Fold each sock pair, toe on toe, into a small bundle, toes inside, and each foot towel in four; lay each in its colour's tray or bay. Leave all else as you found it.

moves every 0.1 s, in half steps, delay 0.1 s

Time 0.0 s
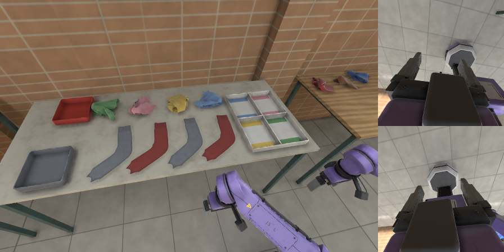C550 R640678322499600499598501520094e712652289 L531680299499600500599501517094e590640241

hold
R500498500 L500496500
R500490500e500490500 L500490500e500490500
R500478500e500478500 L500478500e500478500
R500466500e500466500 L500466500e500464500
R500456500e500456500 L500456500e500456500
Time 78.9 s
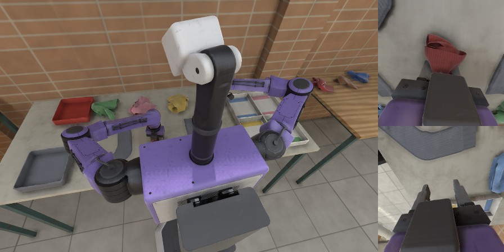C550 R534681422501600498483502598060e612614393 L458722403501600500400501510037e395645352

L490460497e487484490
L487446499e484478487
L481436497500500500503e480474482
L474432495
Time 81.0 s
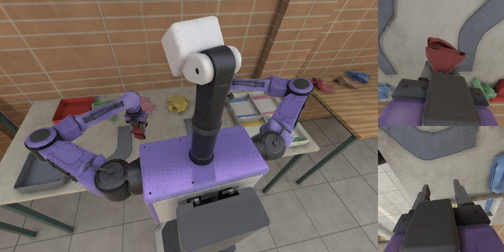C550 R534681422501600498483502598060e612614393 L439691400501600501400501510030e384630336

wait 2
B500500501
B500500505
B500500513
B501500521
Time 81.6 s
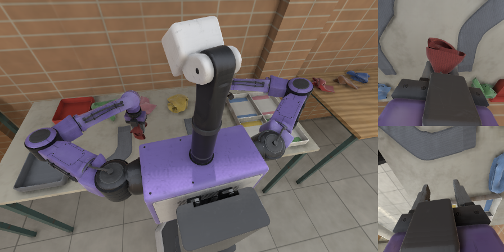C550 R533681422501600498482502598060e612614393 L439691399501600501400501509030e383630336

L497500499500500500496 B501500529
L497500499500500500509 B501500535
R498500501 B501500542
L499500498500500500515 B501500549
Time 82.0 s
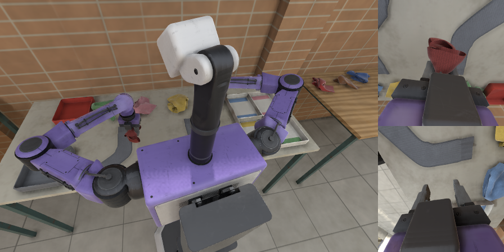C550 R522681424501600498473502596060e601614404 L430691392501600501400501500030e381630321

R497500499 L499500498500500500497 B501500555
L499500498500500500490 B501500560
L499500498500500500490 B502500565
L499500498500500500492 B502500571
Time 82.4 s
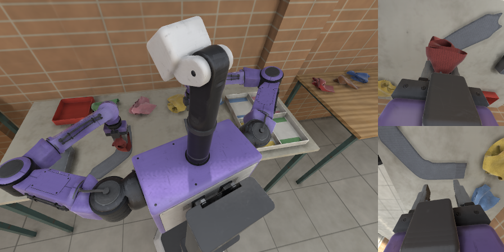C550 R504681425501600499459502591060e587614415 L418691380501600501401501485035e379630305

B502500575
B502500578
R499498498 B502500580
B502500583
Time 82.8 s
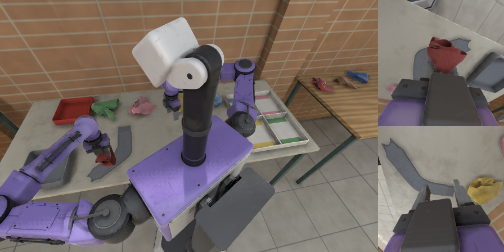C550 R474681419502600499438502578060e553614432 L402691354501600501408501461029e384630268

B502500585
L499498498500498500504 B502500585
B502500585
L500498500500500500495 B502500585
